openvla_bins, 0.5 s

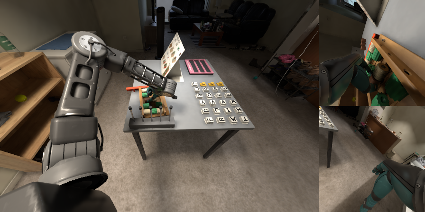R 409 470 111, 0 66 75, 89 -34 30, 96, tips 15 -12 123, 21 106 124, 4 106 125, -13 107 122. L -75 -52 728, -60 59 54, 18 76 -63, 16, tips 14 -25 124, 15 -67 125, 7 -45 65, -10 -43 57. Base. Head 63 49. Camera 555, 0 -66 -75

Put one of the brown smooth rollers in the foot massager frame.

128 128 128 128 128 128 255 128 128 128 128 128 128 128 128 128 128 128 128 128 128 128 128 128 128 52 127 137 129 128 120 129 128 128 127 128 128 127 128 128 128 128 128
